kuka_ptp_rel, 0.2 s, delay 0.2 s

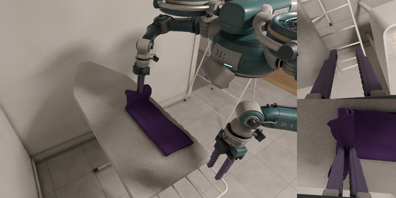R joints 74 67 -84 107 -103 79 -140, 343 -290 997, 12 -1 -99, -1 100 -1, 8. L joints 72 59 -77 104 75 -80 31, 382 241 1016, 20 -5 -98, 25 97 0, 34. Torso joints 662. Camera 756 437 1585, -43 -67 -61, -84 54 0

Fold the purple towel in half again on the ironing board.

R: PTP_REL {A1 -0.55, A2 -9.33, A3 -0.68, A4 -1.87, A5 -1.18, A6 1.93, A7 7.27}
R: GRIP(4.4)
